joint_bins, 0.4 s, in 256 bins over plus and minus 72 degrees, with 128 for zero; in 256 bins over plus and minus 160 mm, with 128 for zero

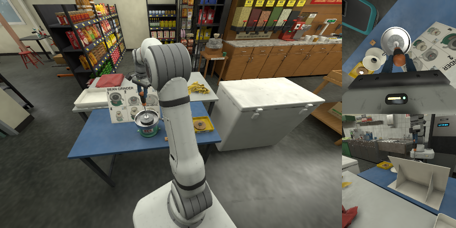R joints 6 23 85 6 70 51, 623 -31 1142, 5 10 -99, 85 51 9, 32. Torso joints 521. Camera -5 110 1558, 64 -35 -68, -48 -88 0

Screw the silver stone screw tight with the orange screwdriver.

127 124 133 125 121 181 53 128
